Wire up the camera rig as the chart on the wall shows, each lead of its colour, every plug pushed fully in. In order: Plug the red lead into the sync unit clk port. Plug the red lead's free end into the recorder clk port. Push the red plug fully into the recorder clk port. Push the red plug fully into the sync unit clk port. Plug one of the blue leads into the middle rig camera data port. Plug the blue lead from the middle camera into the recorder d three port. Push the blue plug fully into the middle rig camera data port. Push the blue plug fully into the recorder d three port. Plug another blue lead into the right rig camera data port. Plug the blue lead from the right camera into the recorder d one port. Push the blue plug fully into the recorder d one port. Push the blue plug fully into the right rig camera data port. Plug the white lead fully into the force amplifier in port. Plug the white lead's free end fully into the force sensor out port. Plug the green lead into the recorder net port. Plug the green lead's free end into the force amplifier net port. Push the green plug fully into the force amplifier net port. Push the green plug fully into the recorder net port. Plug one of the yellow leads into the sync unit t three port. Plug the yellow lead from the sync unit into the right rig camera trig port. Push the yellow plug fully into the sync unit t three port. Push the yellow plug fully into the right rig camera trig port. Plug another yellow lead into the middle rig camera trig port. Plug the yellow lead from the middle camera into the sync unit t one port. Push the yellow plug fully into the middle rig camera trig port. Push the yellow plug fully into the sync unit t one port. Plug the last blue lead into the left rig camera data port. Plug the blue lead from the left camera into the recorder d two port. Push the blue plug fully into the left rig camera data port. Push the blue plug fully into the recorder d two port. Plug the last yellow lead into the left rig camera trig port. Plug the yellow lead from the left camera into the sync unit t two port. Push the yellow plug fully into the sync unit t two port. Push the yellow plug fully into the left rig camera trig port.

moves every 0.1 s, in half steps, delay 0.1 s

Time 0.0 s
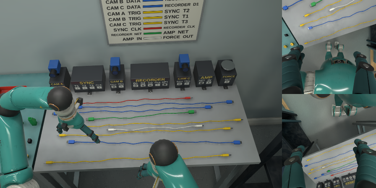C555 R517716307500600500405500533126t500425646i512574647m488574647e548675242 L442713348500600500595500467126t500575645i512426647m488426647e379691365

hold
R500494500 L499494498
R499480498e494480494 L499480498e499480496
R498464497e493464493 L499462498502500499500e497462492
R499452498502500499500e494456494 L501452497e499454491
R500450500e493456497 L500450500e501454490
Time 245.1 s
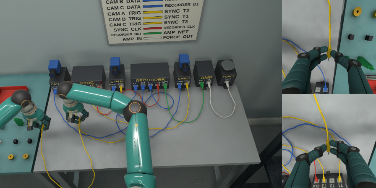C555 R423764393499600500400499495005t500487645i512509646m488509646e494710370 L381765383500600500400500495006t500512645i512489646m488489646e335721326

hold
hold
B501500500
B508499500
R500500500 B522496501
B537493501
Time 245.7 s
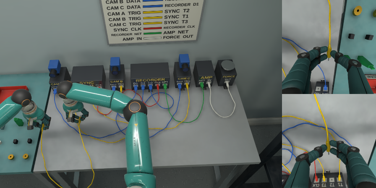C555 R423764395499600500400499494005t500487645i512509646m488509646e494710371 L381764385500600501400500495006t500512645i512489646m488489646e335721328

R500506507499500498500 B549491501
B555490501
R498500501 B554491501
B547492501
B537494501
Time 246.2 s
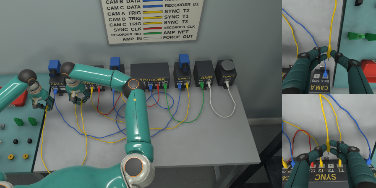C555 R421765423500600499400500494005t500487645i512509646m488509646e492709397 L379765413500600500400500494006t500512645i512489646m488489646e333721353

B523496501
hold
hold
hold
hold
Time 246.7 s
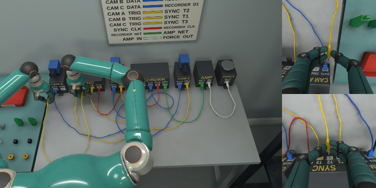C555 R420764430500600500400500494005t500487645i512509646m488509646e491709408 L378764421500600500400500494006t500512645i512489646m488489646e332721364

hold
hold
hold
R499508513 L500500500
R498518525 L499502503
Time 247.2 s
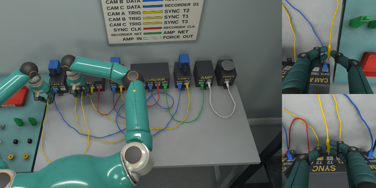C555 R420764431500600500400500494005t500487645i512509646m488509646e491709408 L378765421500600500400500494006t500512645i512489646m488489646e332721363

R497528528 L501502504
R498536525 L501500504
R498536525 L501500504
R498528525 L499500506
R498520523 L499500506
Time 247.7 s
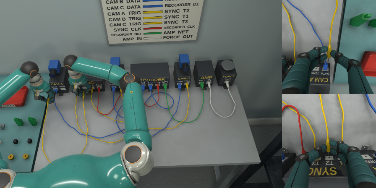C555 R419772438500600499400500494005t500487645i512509646m488509646e488714408 L378765422500600500400500494006t500512645i512489646m488489646e333721364

R499512517 Li500508496m500506498
R501504509
hold
hold
hold
hold
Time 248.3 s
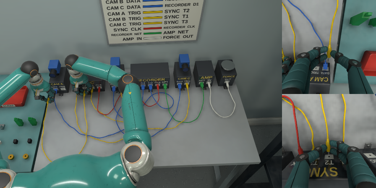C555 R419775441500600500400500494005t500487645i512509646m488509646e486716408 L378765423500600500400500494006t500512645i512489646m488488646e333721364

R498498501501502502500
R498496504
R499498506
R502498506
R502500506
R501500504
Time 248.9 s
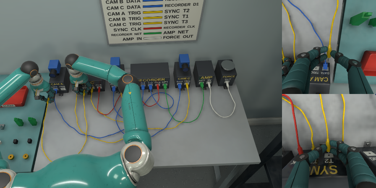C555 R419774442499600500400499495005t500487645i512509646m488509646e486716408 L378765423500600500400500494006t500512645i512489646m488488646e333721364

R498500504
R501498504
R501498504
hold
R502500503
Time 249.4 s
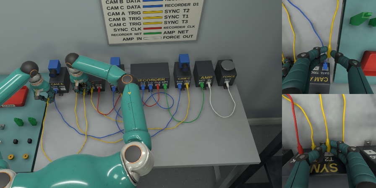C555 R419774443499600500400499495005t500487645i512509646m488510647e485716408 L378765422500600500400500494006t500512645i512489646m488488646e333721364

hold
R502500503
hold
hold
hold
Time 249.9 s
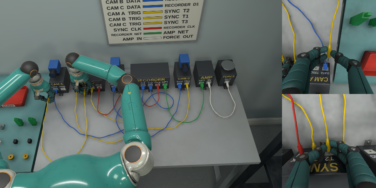C555 R419774444499600500400499495005t500487645i512509646m488510647e485716408 L378765422500600500400500494006t500512645i512489646m488488646e333721364

hold
R499500506t500514494i500488495m500487494
R500500507i500489495m500488494
R499500506t500504498i500496498m500496498
R501500502t500499500i500501500m500501500 Lt500490496i500507498
R501500497504498499500t500497500i500503500m500503500
R501502494510496501500t500497500i500504500m500504500
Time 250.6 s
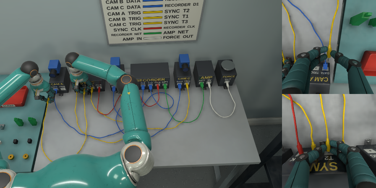C555 R419774444499600500400499495007t500486645i512509646m488510646e484716407 L378765422500600500400500494006t500512645i512489646m488488646e333721364

R502504489516494502500t500496500i500504500m500505500
R503506486517492501500t500497500i500506500m500506500
R501506490513494501500t500499500
R499504496508496502500e508494502
hold
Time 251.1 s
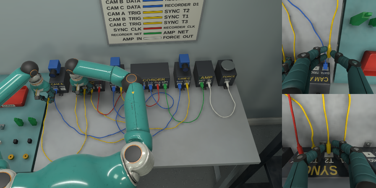C555 R419775442498599512401499489017t500482645i512516646m488517646e490715408 L378765422500600500400500494006t500511645i512489646m488488646e333721364

hold
hold
Rt500504500i500496500m500495500
hold
Rt500504500i500495500
Rt500504500i500495500m500495500
